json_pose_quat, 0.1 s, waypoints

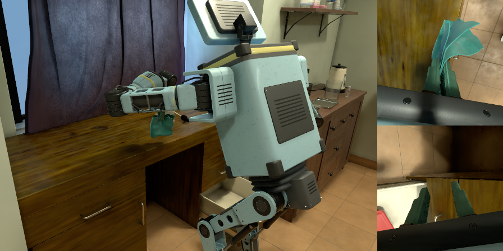R 332 -224 605, 61 37 -70, 66 24 71, 36. L 470 150 912, 24 0 -97, -97 -3 -24, 4. Base. Camera -654 948 1399, 70 -62 -36, -65 -76 4
{"right": {"position": [0.332, -0.224, 0.605], "rotation": [0.166, 0.507, 0.769, 0.351], "gripper": 0.036}, "left": {"position": [0.470, 0.150, 0.912], "rotation": [0.084, -0.713, 0.690, -0.088], "gripper": 0.004}, "base": [0.000, 0.000, 0.000]}

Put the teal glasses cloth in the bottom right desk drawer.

{"right": {"position": [0.333, -0.224, 0.605], "rotation": [0.169, 0.508, 0.769, 0.350]}, "left": {"position": [0.471, 0.150, 0.911], "gripper": 0.005}, "base": [-0.001, -0.009, -0.013]}
